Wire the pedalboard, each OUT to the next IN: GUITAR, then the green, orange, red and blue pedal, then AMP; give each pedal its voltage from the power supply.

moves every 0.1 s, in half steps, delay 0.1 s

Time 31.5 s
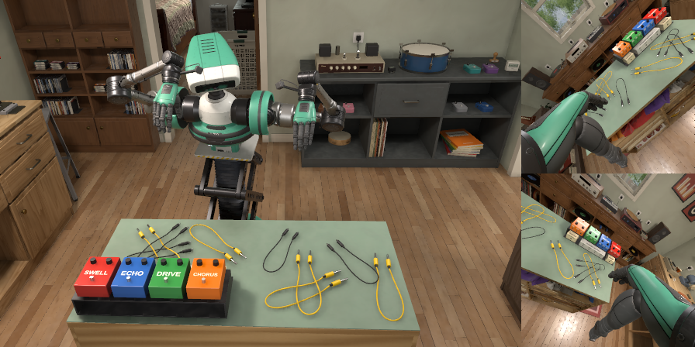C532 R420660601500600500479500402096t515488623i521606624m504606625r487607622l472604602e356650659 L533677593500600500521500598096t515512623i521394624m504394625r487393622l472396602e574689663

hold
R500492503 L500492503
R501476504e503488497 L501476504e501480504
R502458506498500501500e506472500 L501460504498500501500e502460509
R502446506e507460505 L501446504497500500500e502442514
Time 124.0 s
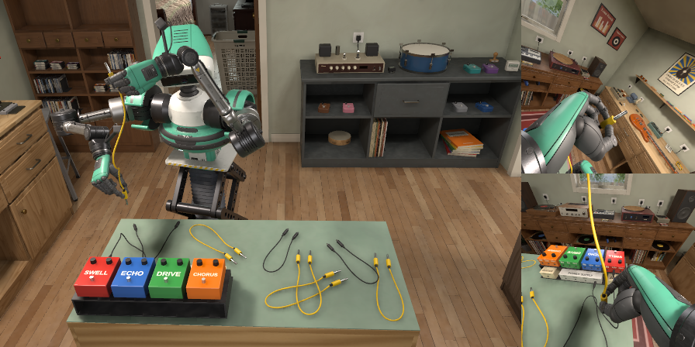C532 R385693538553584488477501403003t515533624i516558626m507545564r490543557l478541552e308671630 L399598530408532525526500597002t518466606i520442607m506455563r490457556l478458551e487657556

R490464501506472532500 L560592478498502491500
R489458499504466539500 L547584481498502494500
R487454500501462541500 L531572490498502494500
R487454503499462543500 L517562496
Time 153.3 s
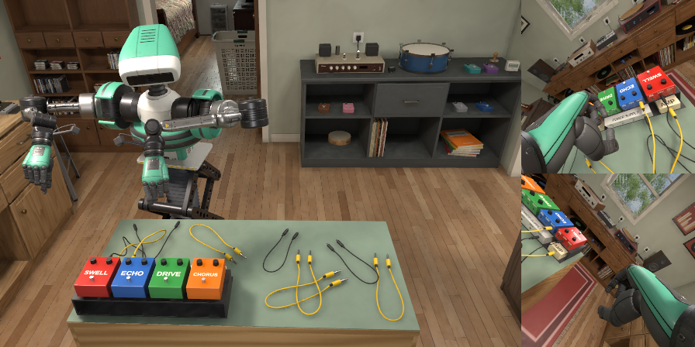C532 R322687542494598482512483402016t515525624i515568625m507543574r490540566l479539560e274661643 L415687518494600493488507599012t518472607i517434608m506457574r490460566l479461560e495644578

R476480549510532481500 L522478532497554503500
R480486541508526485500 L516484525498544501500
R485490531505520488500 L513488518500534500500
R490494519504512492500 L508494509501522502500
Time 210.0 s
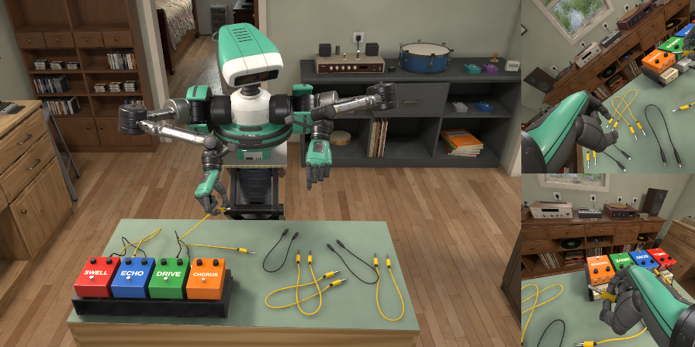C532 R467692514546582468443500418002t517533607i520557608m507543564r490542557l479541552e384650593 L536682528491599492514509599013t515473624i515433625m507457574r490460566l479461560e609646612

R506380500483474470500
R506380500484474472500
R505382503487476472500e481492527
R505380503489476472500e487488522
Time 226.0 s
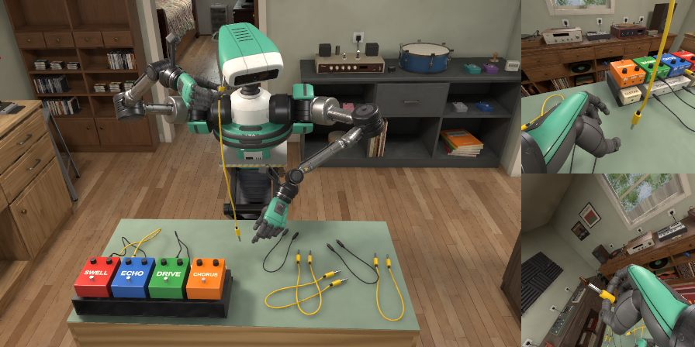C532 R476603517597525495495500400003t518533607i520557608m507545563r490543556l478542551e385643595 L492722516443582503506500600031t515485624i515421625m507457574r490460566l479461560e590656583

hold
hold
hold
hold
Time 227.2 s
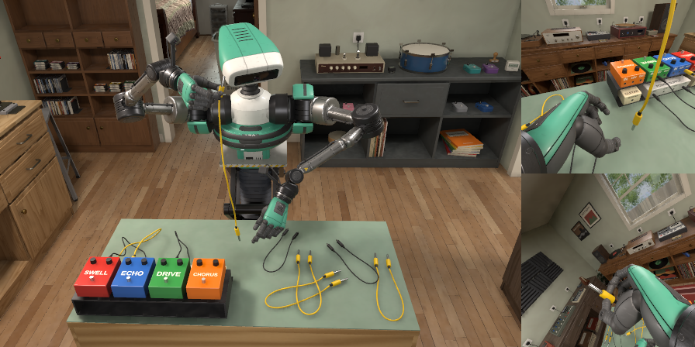C532 R476603517597525495495500400003t518533607i520557608m507545563r490543556l478542551e385643595 L492722516443582503506500600031t515485624i515421625m507457574r490460566l479461560e590656583

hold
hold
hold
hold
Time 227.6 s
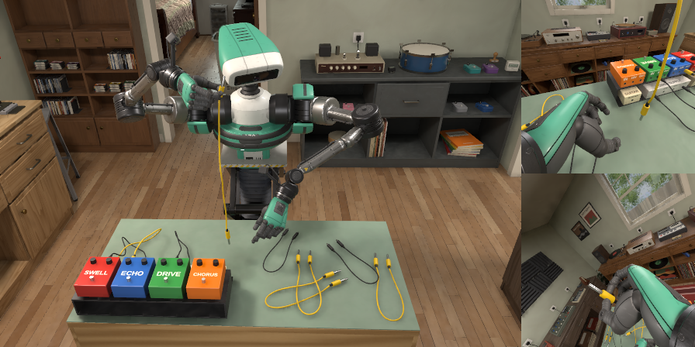C532 R476603517597525495495500400003t518533607i520557608m507545563r490543556l478542551e385643595 L492722516443582503506500600031t515485624i515421625m507457574r490460566l479461560e590656583

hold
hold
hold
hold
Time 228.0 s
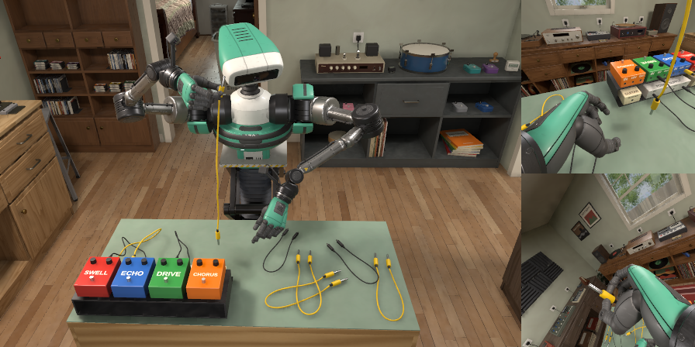C532 R476603517597525495495500400003t518533607i520557608m507545563r490543556l478542551e385643595 L492722516443582503506500600031t515485624i515421625m507457574r490460566l479461560e590656583

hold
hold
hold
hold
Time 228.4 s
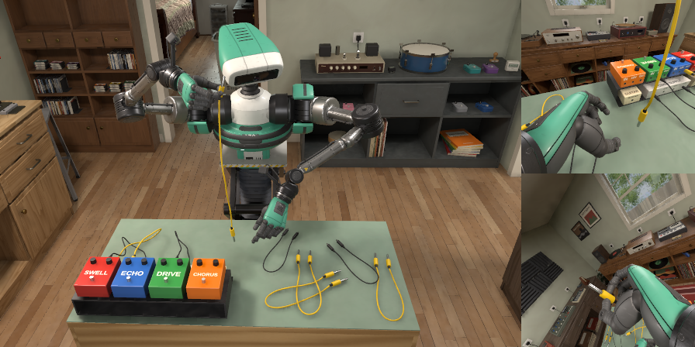C532 R476603517597525495495500400003t518533607i520557608m507545563r490543556l478542551e385643595 L492722516443582503506500600031t515485624i515421625m507457574r490460566l479461560e590656583

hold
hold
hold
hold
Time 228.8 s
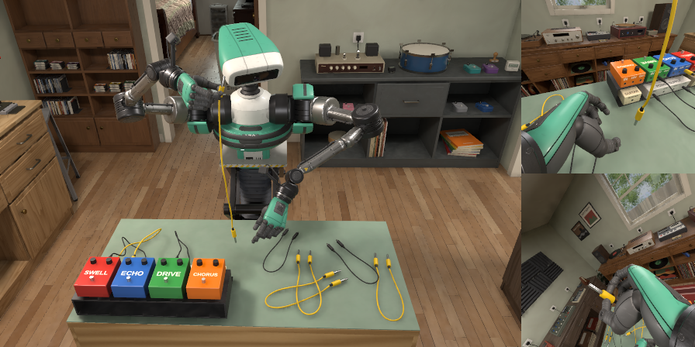C532 R476603517597525495495500400003t518533607i520557608m507545563r490543556l478542551e385643595 L492722516443582503506500600031t515485624i515421625m507457574r490460566l479461560e590656583

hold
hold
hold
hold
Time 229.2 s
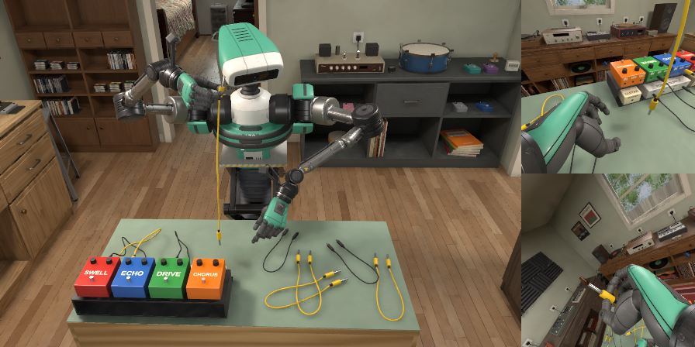C532 R476603517597525495495500400003t518533607i520557608m507545563r490543556l478542551e385643595 L492722516443582503506500600031t515485624i515421625m507457574r490460566l479461560e590656583

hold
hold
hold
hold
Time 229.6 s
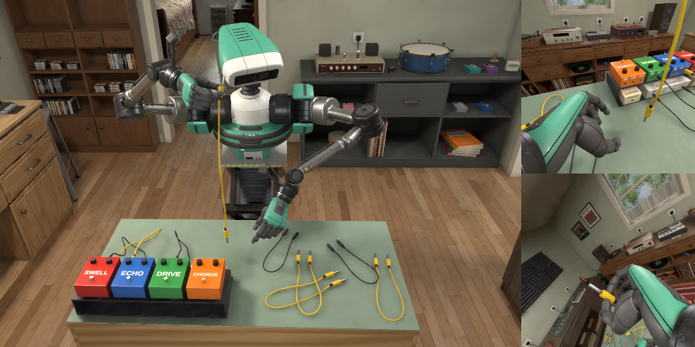C532 R476603517597525495495500400003t518533607i520557608m507545563r490543556l478542551e385643595 L492722516443582503506500600031t515485624i515421625m507457574r490460566l479461560e590656583

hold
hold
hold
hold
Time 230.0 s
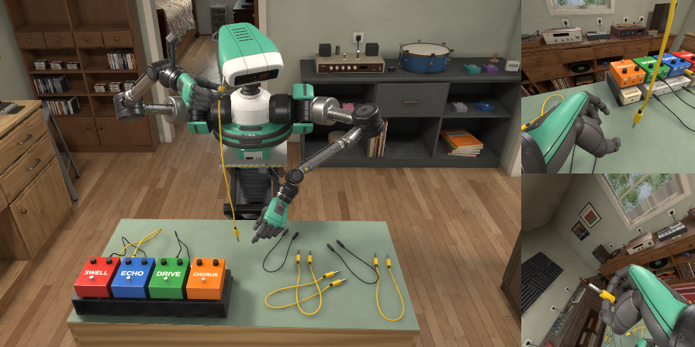C532 R476603517597525495495500400003t518533607i520557608m507545563r490543556l478542551e385643595 L492722516443582503506500600031t515485624i515421625m507457574r490460566l479461560e590656583

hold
Rt500505497i501491494
hold
hold
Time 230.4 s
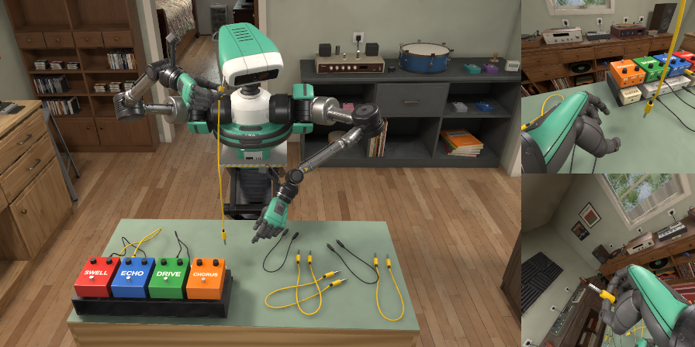C532 R476603517597525495495500400003t518533607i520556608m507545563r490543556l478542551e385643595 L492722516443582503506500600031t515485624i515421625m507457574r490460566l479461560e590656583

hold
hold
hold
hold
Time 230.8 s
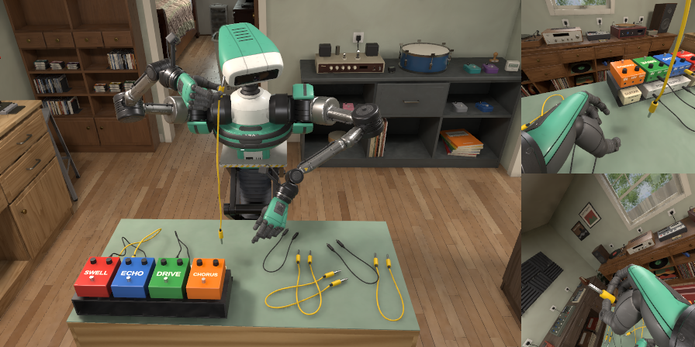C532 R476603517597525495495500400003t518533607i519556608m507545563r490543556l478542551e385643595 L492722516443582503506500600031t515485624i515421625m507457574r490460566l479461560e590656583

hold
hold
hold
hold
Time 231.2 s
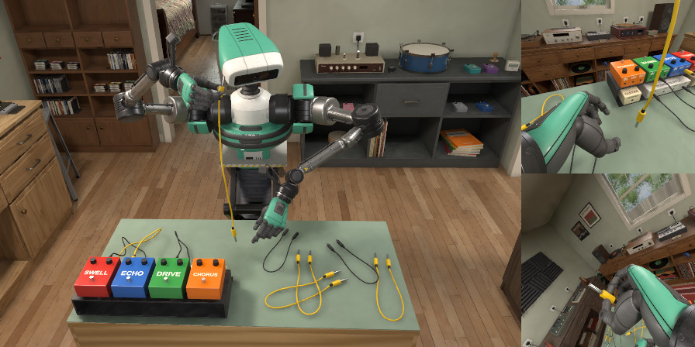C532 R476603517597525495495500400003t518533607i519556608m507545563r490543556l478542551e385643595 L492722516443582503506500600031t515485624i515421625m507457574r490460566l479461560e590656583

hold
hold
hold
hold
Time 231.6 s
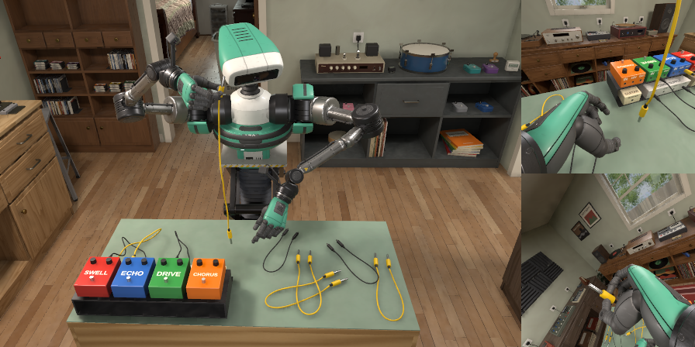C532 R476603517597525495495500400003t518533607i519556608m507545563r490543556l478542551e385643595 L492722516443582503506500600031t515485624i515421625m507457574r490460566l479461560e590656583

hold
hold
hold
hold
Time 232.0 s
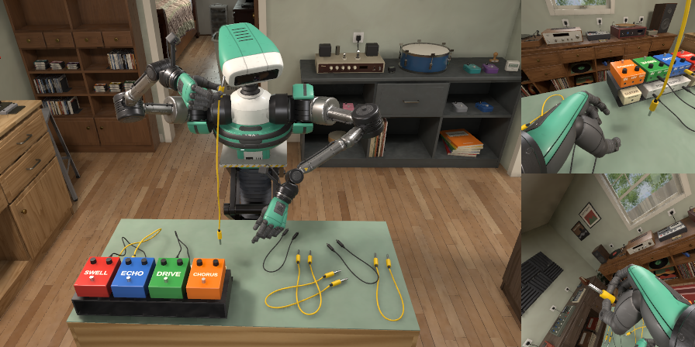C532 R476603517597525495495500400003t518533607i519556608m507545563r490543556l478542551e385643595 L492722516443582503506500600031t515485624i515421625m507457574r490460566l479461560e590656583

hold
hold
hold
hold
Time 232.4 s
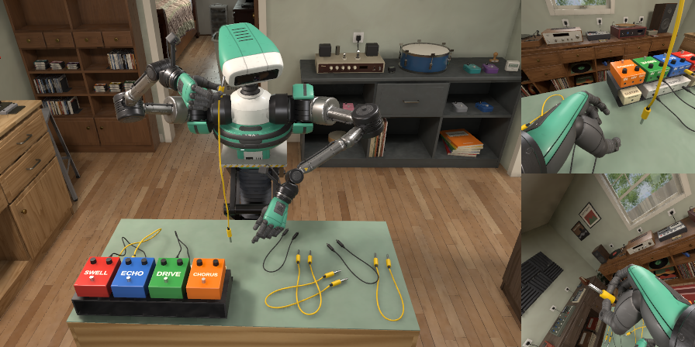C532 R476603517597525495495500400003t518533607i519556608m507545563r490543556l478542551e385643595 L492722516443582503506500600031t515485624i515421625m507457574r490460566l479461560e590656583

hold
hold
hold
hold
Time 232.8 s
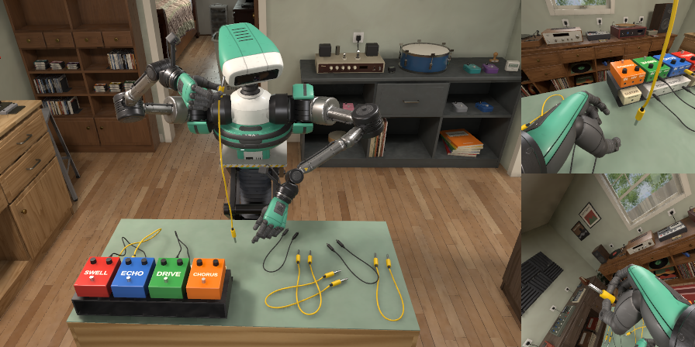C532 R476603517597525495495500400003t518533607i519556608m507545563r490543556l478542551e385643595 L492722516443582503506500600031t515485624i515421625m507457574r490460566l479461560e590656583

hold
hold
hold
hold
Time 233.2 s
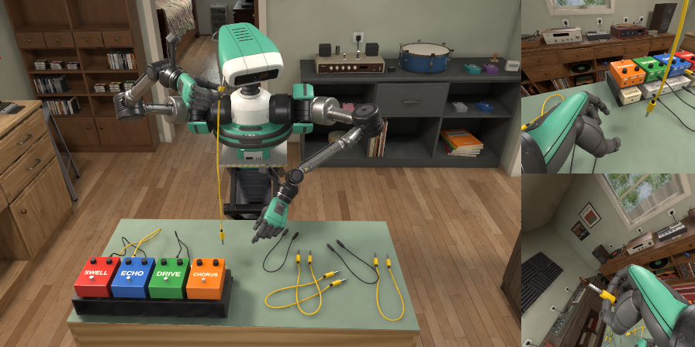C532 R476603517597525495495500400003t518533607i519556608m507545563r490543556l478542551e385643595 L492722516443582503506500600031t515485624i515421625m507457574r490460566l479461560e590656583

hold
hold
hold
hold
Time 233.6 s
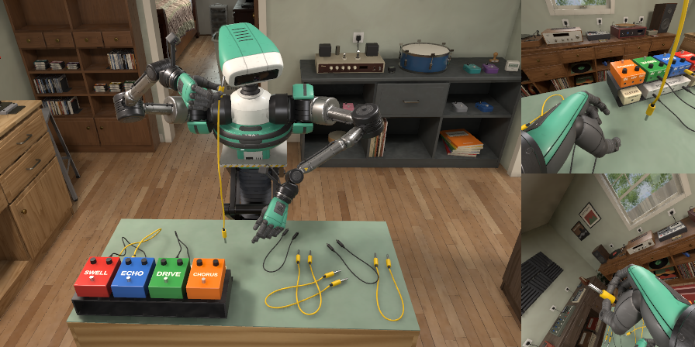C532 R476603517597525495495500400003t518533607i519556608m507545563r490543556l478542551e385643595 L492722516443582503506500600031t515485624i515421625m507457574r490460566l479461560e590656583

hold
Rt500506497i501492496
hold
hold
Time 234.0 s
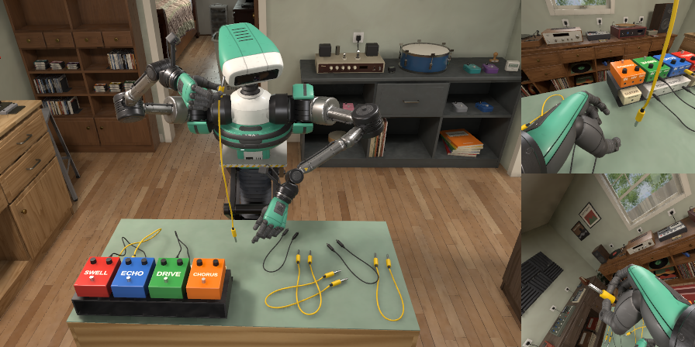C532 R476603517597525495495500400003t518533607i519556608m507545563r490543556l478542551e385643595 L492722516443582503506500600031t515485624i515421625m507457574r490460566l479461560e590656583

hold
hold
hold
hold
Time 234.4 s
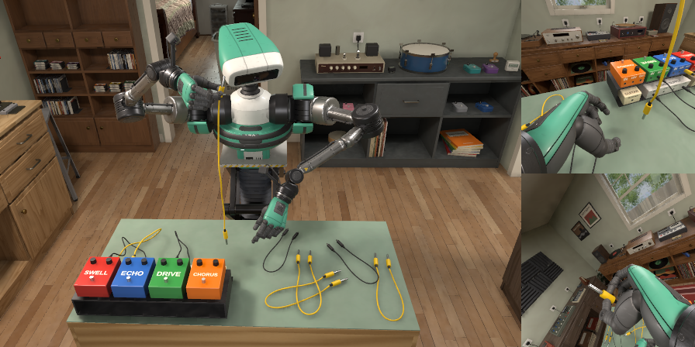C532 R476603517597525495495500400003t518533607i519556608m507545563r490543556l478542551e385643595 L492722516443582503506500600031t515485624i515421625m507457574r490460566l479461560e590656583

hold
hold
hold
hold
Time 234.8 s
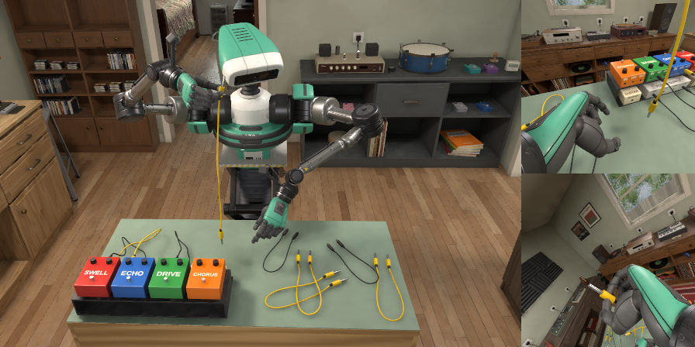C532 R476603517597525495495500400003t518533607i519556608m507545563r490543556l478542551e385643595 L492722516443582503506500600031t515485624i515421625m507457574r490460566l479461560e590656583

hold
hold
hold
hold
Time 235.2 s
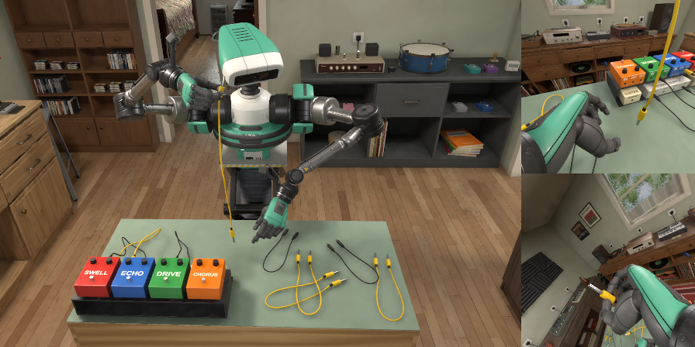C532 R476603517597525495495500400003t518533607i519556608m507545563r490543556l478542551e385643595 L492722516443582503506500600031t515485624i515421625m507457574r490460566l479461560e590656583

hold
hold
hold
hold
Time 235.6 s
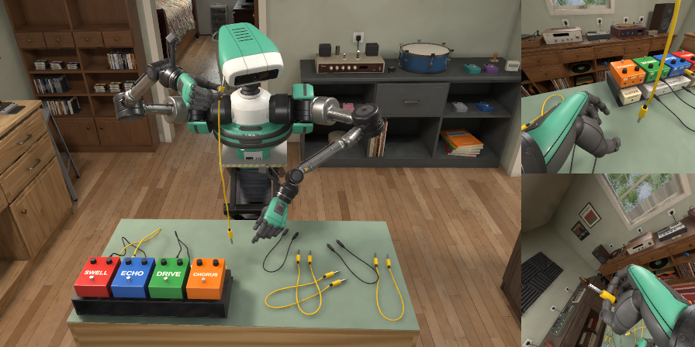C532 R476603517597525495495500400003t518533607i519556608m507545563r490543556l478542551e385643595 L492722516443582503506500600031t515485624i515421625m507457574r490460566l479461560e590656583

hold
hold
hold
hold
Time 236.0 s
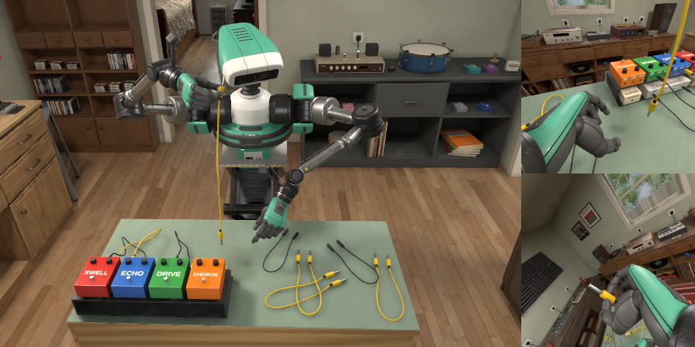C532 R476603517597525495495500400003t518533607i519556608m507545563r490543556l478542551e385643595 L492722516443582503506500600031t515485624i515421625m507457574r490460566l479461560e590656583

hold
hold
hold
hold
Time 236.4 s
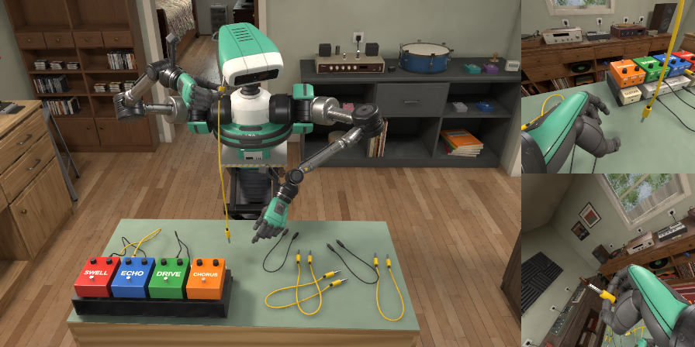C532 R476603517597525495495500400003t518533607i519556608m507545563r490543556l478542551e385643595 L492722516443582503506500600031t515485624i515421625m507457574r490460566l479461560e590656583

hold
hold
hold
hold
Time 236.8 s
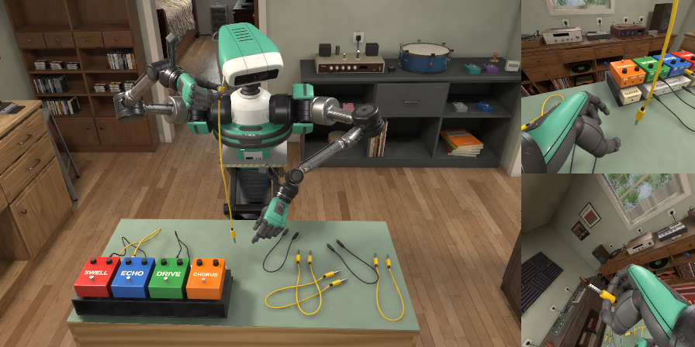C532 R476603517597525495495500400003t518533607i519556608m507545563r490543556l478542551e385643595 L492722516443582503506500600031t515485624i515421625m507457574r490460566l479461560e590656583

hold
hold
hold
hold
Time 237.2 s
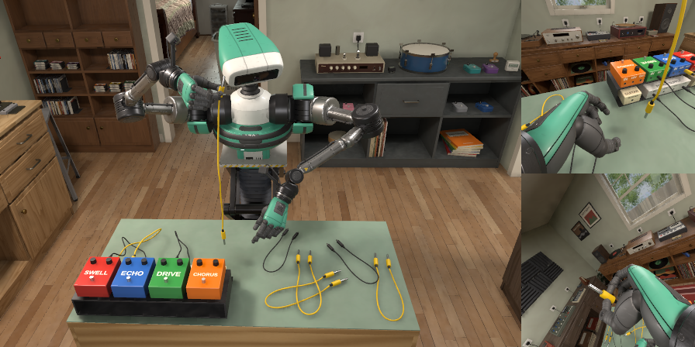C532 R476603517597525495495500400003t518533607i519556608m507545563r490543556l478542551e385643595 L492722516443582503506500600031t515485624i515421625m507457574r490460566l479461560e590656583

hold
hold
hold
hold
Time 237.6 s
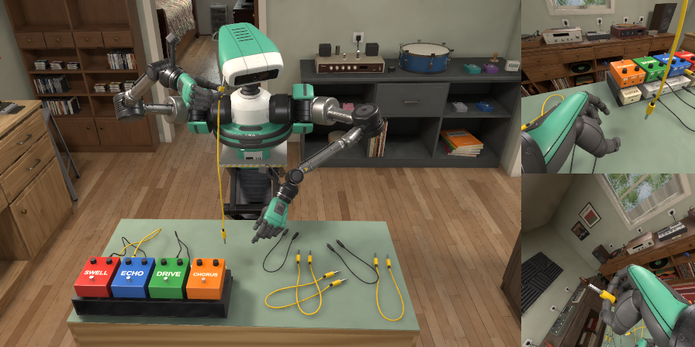C532 R476603517597525495495500400003t518533607i519556608m507545563r490543556l478542551e385643595 L492722516443582503506500600031t515485624i515421625m507457574r490460566l479461560e590656583

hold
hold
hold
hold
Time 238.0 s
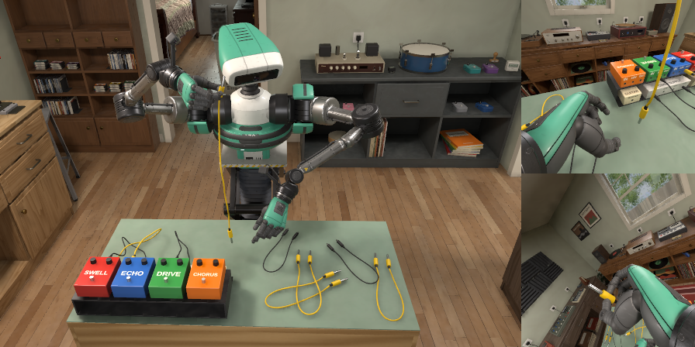C532 R476603517597525495495500400003t518533607i519556608m507545563r490543556l478542551e385643595 L492722516443582503506500600031t515485624i515421625m507457574r490460566l479461560e590656583

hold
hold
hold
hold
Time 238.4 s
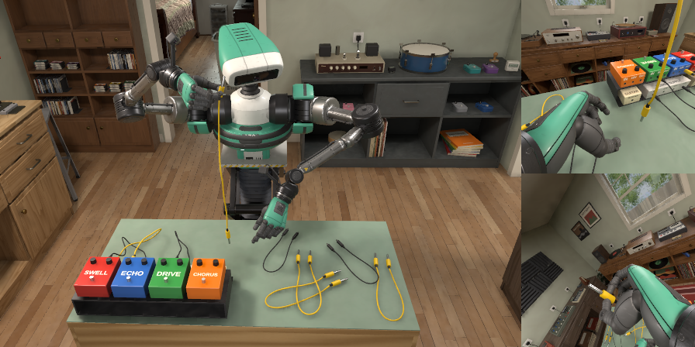C532 R476603517597525495495500400003t518533607i519556608m507545563r490543556l478542551e385643595 L492722516443582503506500600031t515485624i515421625m507457574r490460566l479461560e590656583

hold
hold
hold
L482494500503498497500t500497500i500502500
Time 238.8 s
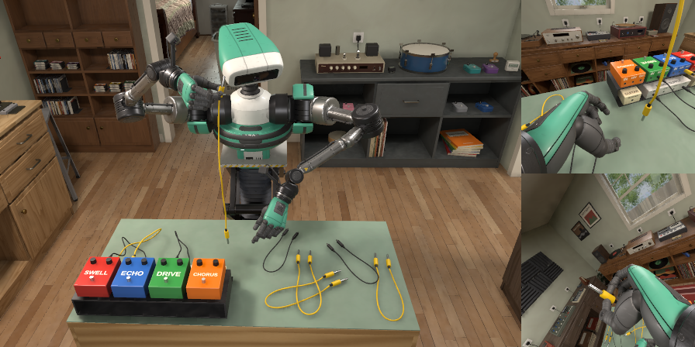C532 R476603517597525495495500400003t518533607i519556608m507545563r490543556l478542551e385643595 L492722516443582503506500600031t515485624i515421625m507457574r490460566l479461560e590656583

L460490500506498495500t500492500i500507500m500500499r500499498l500499498
L441488498508500494500t500497500i499504500m499500500r500499500l500499500
L431488499506500492500t500495500i500505500r500500499l500500499e440478467
L433492502t500500501i500501500r500500501l500500501e444484471
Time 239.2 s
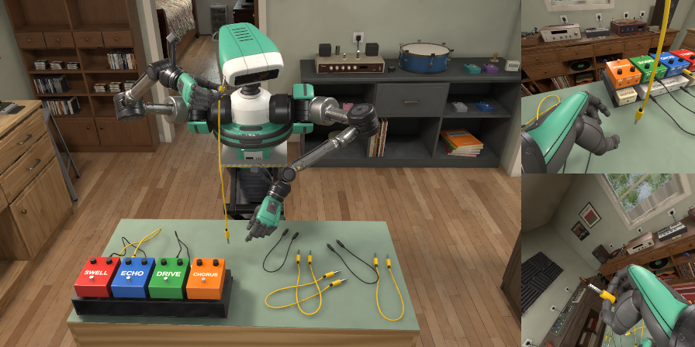C532 R476603517597525495495500400003t518533607i519556608m507545563r490543556l478542551e385643595 L485720516445584506505496600023t515480624i515426625m506457573r490459565l479461559e583654578

L443496504t500496499i500505499
L459498504t500501500i500499500l500500501
L473498502i500499500
L486498502
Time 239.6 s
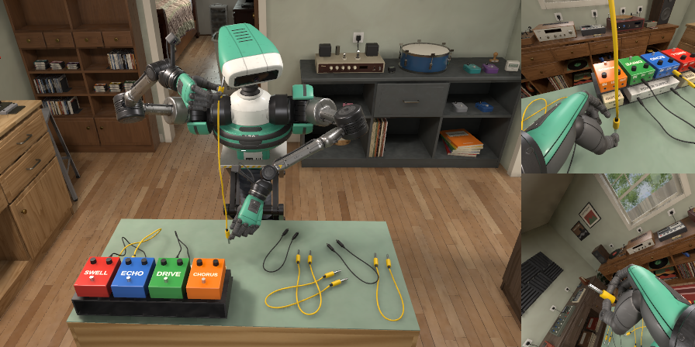C532 R476603517597525495495500400003t518533607i519556608m507545563r490543556l478542551e385643595 L472719517447585507505495600021t515478624i515428625m506457574r490460566l479461560e572652573

hold
L500500500
hold
hold
hold
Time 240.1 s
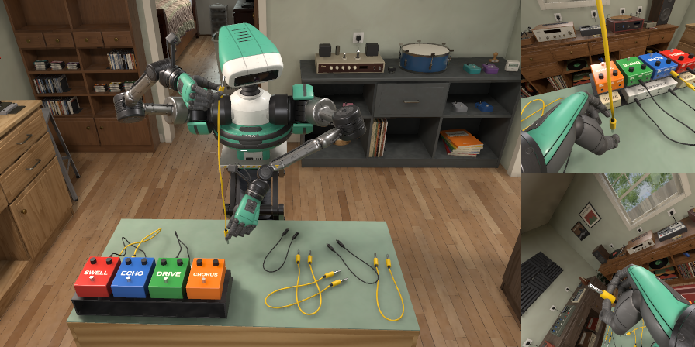C532 R476603517597525495495500400003t518533607i519556608m507545563r490543556l478542551e385643595 L471719517447585507505495600023t515480624i515427625m506457574r490460566l479461560e572653573

hold
hold
hold
Lt500499500i500499500
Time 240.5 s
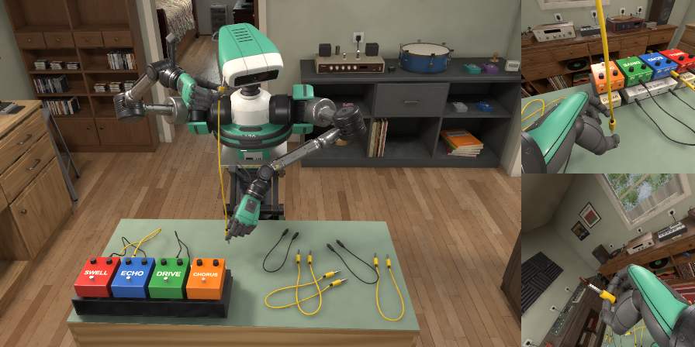C532 R476603517597525495495500400003t518533607i519556608m507545563r490543556l478542551e385643595 L471720517447585507505495600023t515479624i515427625m506457574r490460566l479461560e572653573

Lt500498500i500501500
Lt500493499i500506499m500500499r500500499l500500499
L498498501t500499500i500502500m500499501r499500500l501500500
Lt500496500i500503500m500499500
Lt501492499i501507499m500500498r500500497l500500498
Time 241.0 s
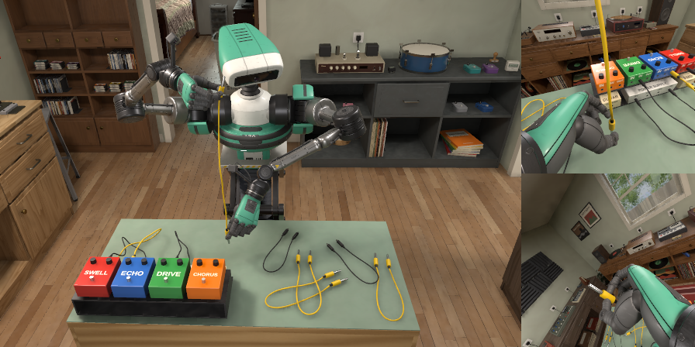C532 R476603517597525495495500400003t518533607i519556608m507545563r490543556l478542551e385643595 L471719517447585507505495600018t515476624i516429625m506457574r490460566l479461559e572653573

L498500501t500499500i499503500m500500501r501500500l500501500
Lt500496499i500504499m500500501r501500500l500501500
Lt499504501i499498501r500500502l500500501
Lt500497500i500502500r499500500
Lt500501501i500499501m500500501r499500501
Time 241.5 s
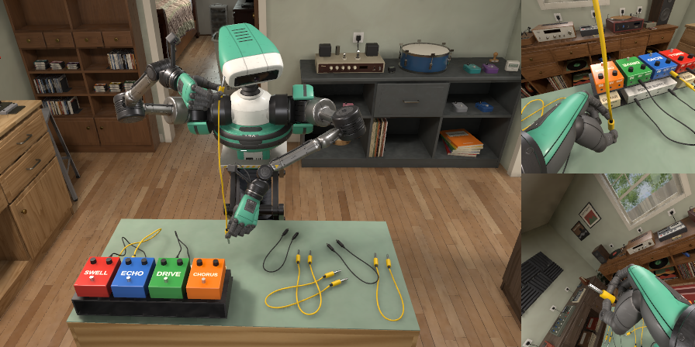C532 R476603517597525495495500400003t518533607i519556608m507545563r490543556l478542551e385643595 L471719517447585507505495600011t515471624i516433625m506457574r490460566l478461559e572653572

Lt500496499i500503499r500500499
Lt500502500i499500500r500500501
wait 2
Lt500498500i500502500
Lt500496500i500504500
Lr500500499
